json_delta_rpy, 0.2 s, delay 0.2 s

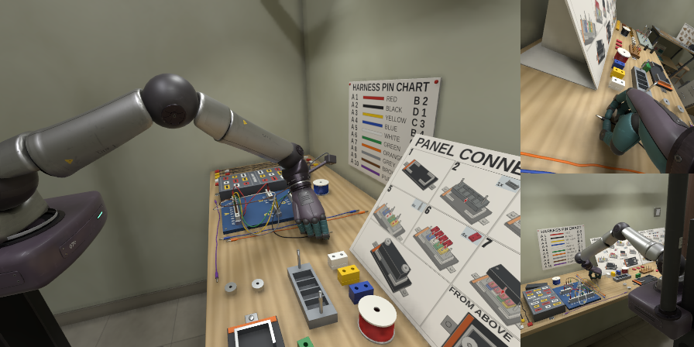R 699 17 4, 22 -4 -97, -18 -98 0, 0, tips 18 37 106, 20 53 108, 7 44 69, -10 41 61, -22 40 55. Base. Camera 482 -495 405, 13 93 -35, 98 -18 -12

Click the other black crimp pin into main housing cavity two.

{"arm": {"position": {"x": -0.2, "y": 0.1, "z": 1.0}, "index": {"index_x": 0.1, "index_y": -0.8, "index_z": -1.0}, "middle": {"middle_x": 0.0, "middle_y": 0.1, "middle_z": -2.7}, "ring": {"ring_x": -0.1, "ring_y": 0.5, "ring_z": -1.4}, "little": {"little_x": -0.1, "little_y": 1.0, "little_z": -1.2}}}
